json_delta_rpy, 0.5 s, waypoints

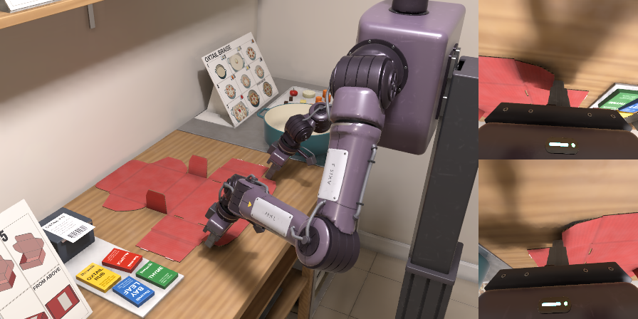R 432 -195 28, 42 0 -91, 0 100 0, 0. L 425 195 28, 42 1 -91, -1 100 1, 0. Base. Camera -135 1123 885, 40 -78 -49, -88 -47 2

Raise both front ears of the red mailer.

{"right": {"position": {"x": -1.1, "y": 24.3, "z": 39.8}, "rotation": {"roll": 0.0, "pitch": -0.4, "yaw": 0.1}}, "left": {"position": {"x": -0.8, "y": -24.7, "z": 38.8}, "rotation": {"roll": -0.5, "pitch": 0.1, "yaw": 0.1}}, "base": {"forward": -0.4, "left": 0.3, "turn_left": 0.0}}
